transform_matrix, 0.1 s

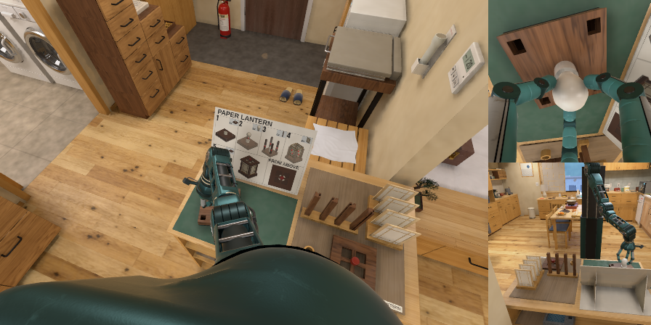R 429 280 101, 16 -7 -98, 90 -39 18, 42, tips 0 -28 152, 25 15 152, -26 15 153. Base. Camera 96 28 946, 52 22 -83, 39 -92 0
matrix: 0.394 0.905 0.161 0.429 0.919 -0.388 -0.071 0.280 -0.002 0.176 -0.984 0.101; gripper: 0.042; thumb: 0.000 -0.028 0.152; index: 0.025 0.015 0.152; middle: -0.026 0.015 0.153
base: 0.000 0.000 0.000

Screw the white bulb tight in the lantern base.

matrix: 0.796 0.596 0.105 0.430 0.606 -0.783 -0.141 0.280 -0.002 0.176 -0.984 0.102; gripper: 0.027; thumb: 0.000 -0.021 0.150; index: 0.014 0.008 0.148; middle: -0.014 0.008 0.148
